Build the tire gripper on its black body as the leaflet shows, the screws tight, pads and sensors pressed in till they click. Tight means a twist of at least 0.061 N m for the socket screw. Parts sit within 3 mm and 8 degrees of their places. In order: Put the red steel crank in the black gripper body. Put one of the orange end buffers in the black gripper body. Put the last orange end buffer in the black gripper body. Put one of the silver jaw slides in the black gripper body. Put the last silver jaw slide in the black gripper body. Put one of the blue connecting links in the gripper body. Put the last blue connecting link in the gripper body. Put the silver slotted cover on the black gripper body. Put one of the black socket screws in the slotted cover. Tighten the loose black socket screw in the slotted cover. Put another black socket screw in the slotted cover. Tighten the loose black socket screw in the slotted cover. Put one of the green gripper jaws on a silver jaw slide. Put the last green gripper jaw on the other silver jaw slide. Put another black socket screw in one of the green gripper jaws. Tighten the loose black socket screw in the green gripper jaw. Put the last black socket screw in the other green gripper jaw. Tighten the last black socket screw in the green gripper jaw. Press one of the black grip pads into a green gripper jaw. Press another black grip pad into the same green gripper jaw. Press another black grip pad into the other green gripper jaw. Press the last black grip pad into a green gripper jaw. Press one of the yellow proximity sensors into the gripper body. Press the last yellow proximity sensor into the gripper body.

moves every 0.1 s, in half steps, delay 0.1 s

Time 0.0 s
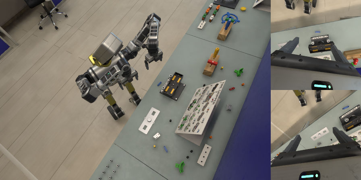C561 R456751396500600500583500555110e398729369 L500761439500600500584500555110e506722509

hold
B500500498
B500500493
B500500486
B500500479
B500500472
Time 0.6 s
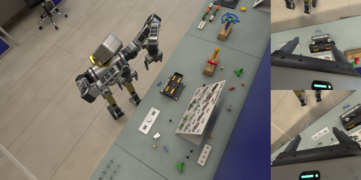C561 R454751394500600500585500553110e394729370 L500761436500600500585500553110e507722505

B500500465
R499500499 L499500499 B500500458
B500500452
B500500446
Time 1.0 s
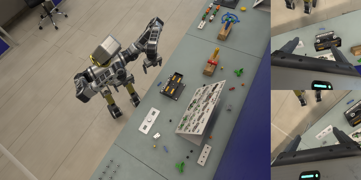C561 R447751389500600500590500543110e383729371 L496761425500600500590500543110e512722492

B500500441
B500500436
B500500431
L499500499 B500500427
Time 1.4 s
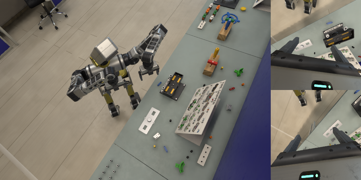C561 R433751382500600500597500526110e366729376 L488761409500600500597500526110e515722470

B500500424
B500500421
B500500418
B500500416
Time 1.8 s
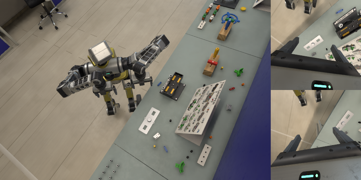C561 R414751377500600500600500503110e347729387 L473761390500600500600500503110e514722444

R499500501 B500500415
B500500415
B500500415
R500500500 B500500415
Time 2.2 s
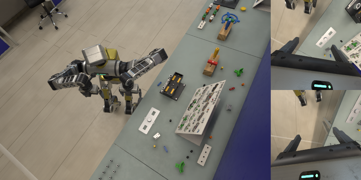C561 R392751377500600500597500478110e330729403 L453761375500600500597500478110e506722416

B500500416
B500500418
B500500420
B500500423
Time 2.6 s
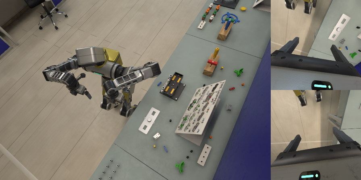C561 R371751382500600500589500454110e318729423 L430761365500600500589500454110e492722392

B500500427
B500500431
B500500435
B500500440
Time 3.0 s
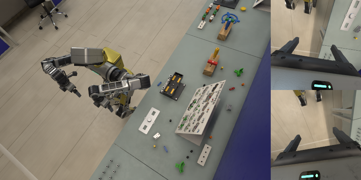C561 R355751391500600500577500436110e312729441 L408761361500600500577500436110e475722375

B500500446
L501500499 B500500451
B500500457
R501500499 B500500464
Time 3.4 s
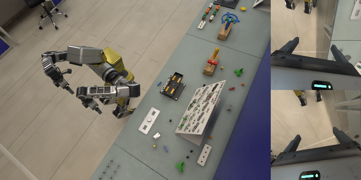C561 R344751399500600500566500425110e310729455 L393761361500600500566500425110e461722365

B500500471
B500500478
B500500485
L503500500 B500500492
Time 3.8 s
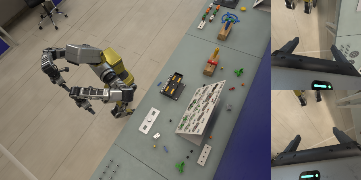C561 R339751404500600500560500420110e310729461 L384761362500600500560500420110e454722361

B498500497
B492500500
B483500500
B473500500
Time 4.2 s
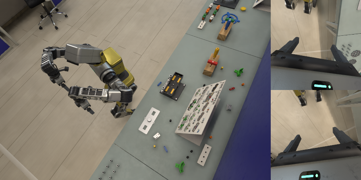C561 R340752406500600500559500419110e312729464 L385761364500600500559500419110e457722362

B465500500
B457500500
B450500500
B444500500
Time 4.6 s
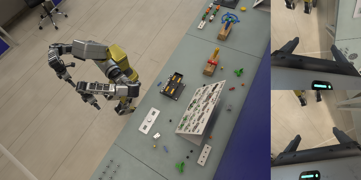C561 R353752415500600500559500419110e326729474 L398761373500600500559500419110e471722373

B439500500
B434500500
B431500501
B430500501
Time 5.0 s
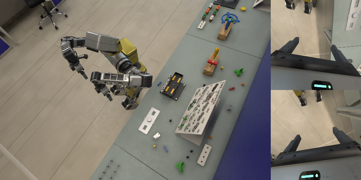C561 R375751431500600500559500419110e349729490 L420761389500600500559500419110e494722389

B430500500
B430500500
B431500500
B434500500
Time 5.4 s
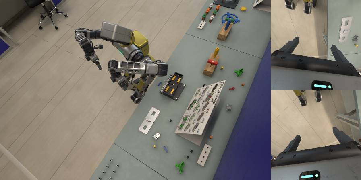C561 R400751449500600500559500419110e373729508 L445761407500600500559500419110e518722407

B439500500
R499500499 B444500500
B451500500
B458500500
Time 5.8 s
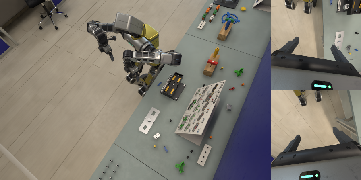C561 R421751464500600500559500419110e393729523 L466761422500600500559500419110e538722422

B465500500
B473500500
B482500500
B492500501
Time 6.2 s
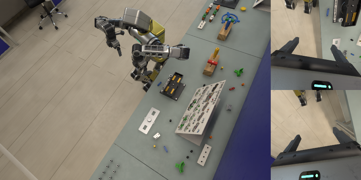C561 R432751473500600500559500419110e403729530 L477761431500600500559500419110e548722429

B498500505
B500500516
B500500532
B500500546
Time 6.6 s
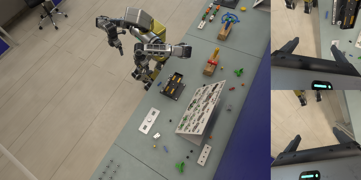C561 R434751471500600500562500421110e403729526 L481761431500600500562500421110e553722432

R503500497 L503500500 B500500557
B500500566
L503500500 B500500571
B499500573
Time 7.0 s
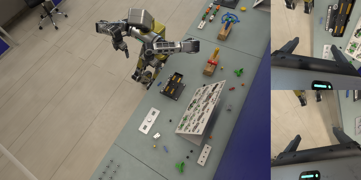C561 R446751461500600500575500433110e406729508 L499761430500600500575500433110e570723444

B499500571
B500500566
B500500557
B500500546
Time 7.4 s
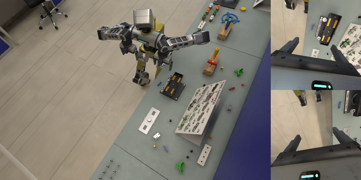C561 R462751452500600500587500450110e412729491 L520761433500600500587500450110e586723461

B500500533
R499500501 L497500500 B500500518
hold
R497500500
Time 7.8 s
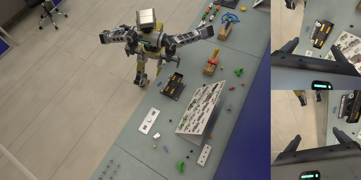C561 R468751450500600500591500458110e415729486 L528761435500600500591500458110e590722467

hold
hold
hold
R500504500 L500504500
R500516500e500516500 L500516500e500516500
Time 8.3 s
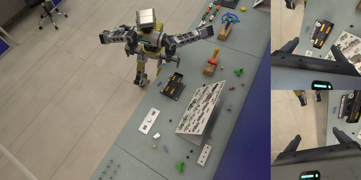C561 R468751450500600500590500457110e415729486 L527761435500600500590500457110e590722467

R500530500e500532500 L500530500e500532500
R500534500e501536501 L500534500e499538501
R500524500e501526501 L500524500e499526501
L500510500
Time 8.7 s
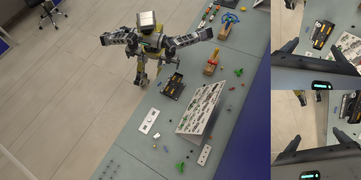C561 R468757450500600500590500457110e415736486 L527768435500600500590500457110e590729467

R500502500 L500502500
hold
hold
hold
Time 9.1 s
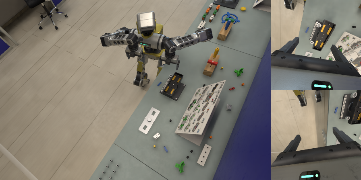C561 R468758450500600500591500457110e415736486 L527768435500600500590500457110e590729467

L540476493500480500460
L579452485501460499460
L601454483503452500460e532514541
L607470481501452499460e526502558
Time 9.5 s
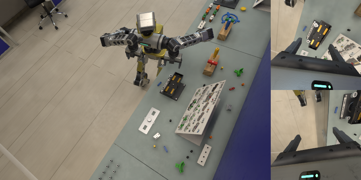C561 R468758450500600500590500457110e415736486 L538762433500600501597501475068e595732471

L611484479501452499468e520496566
L613492481503452497500e510488564
L614496479503452497500e500484559
L614498479501450499500e502492544
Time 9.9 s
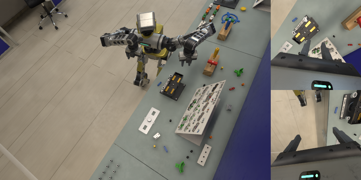C561 R468758450500600500591500457110e415736486 L561759428499600503600501510036e598730484

L614500479501450499500e508506523
L614502479501452499500e511510509
L613508478501452499500e501500507
L611516479501452499500e494492505
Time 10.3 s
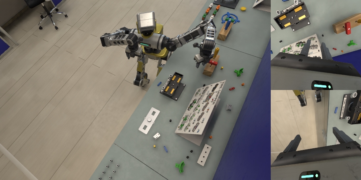C561 R468758450500600500591500457110e415736486 L585759424497600504590501544036e599732487

L608530482501452499500e500502497
L603546482501450499500
L594562481501450499500
L586574484501452499500
